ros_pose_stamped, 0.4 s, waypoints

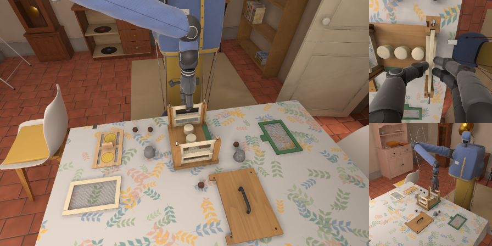R 598 -98 160, -1 -1 -100, -100 0 1, 8, tips 0 -15 177, 15 16 178, -15 15 178. Base. Camera 1288 -224 785, -67 11 -73, 16 99 0
pose: {position: {x: 0.5982, y: -0.0985, z: 0.1602}, orientation: {x: 0.708, y: -0.706, z: -0.001, w: 0.005}}
gripper: {position: 0.0080}
thumb: {thumb_x: 0.0000, thumb_y: -0.0152, thumb_z: 0.1767}
index: {index_x: 0.0152, index_y: 0.0161, index_z: 0.1778}
middle: {middle_x: -0.0152, middle_y: 0.0146, middle_z: 0.1780}
base: {forward: 0.0000, left: 0.0000, turn_left: 0.000}

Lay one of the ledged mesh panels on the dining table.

pose: {position: {x: 0.5973, y: -0.0980, z: 0.1573}, orientation: {x: 0.705, y: -0.709, z: 0.001, w: 0.004}}
gripper: {position: 0.0000}
thumb: {thumb_x: 0.0000, thumb_y: -0.0070, thumb_z: 0.1743}
index: {index_x: 0.0152, index_y: 0.0100, index_z: 0.1766}
middle: {middle_x: -0.0152, middle_y: 0.0077, middle_z: 0.1762}
base: {forward: 0.0000, left: 0.0001, turn_left: 0.000}
